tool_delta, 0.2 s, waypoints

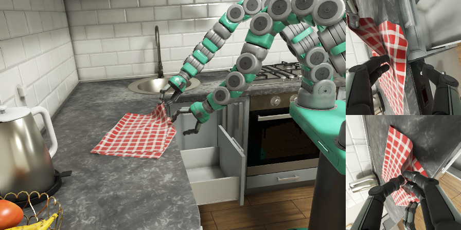R -71 396 1201, -66 65 -38, 56 76 32, 0, tips 0 -5 146, 12 7 147, -12 4 148. L 6 468 1085, -75 61 26, 57 79 -20, 60, tips 0 39 145, 12 -38 147, -12 -38 147. Camera 1324, -2 36 93, 100 6 0

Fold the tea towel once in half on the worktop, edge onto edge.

R503477504503497499500t500506497i500496499m500491496 L500500500500500500501t500499500i500500500m500500500
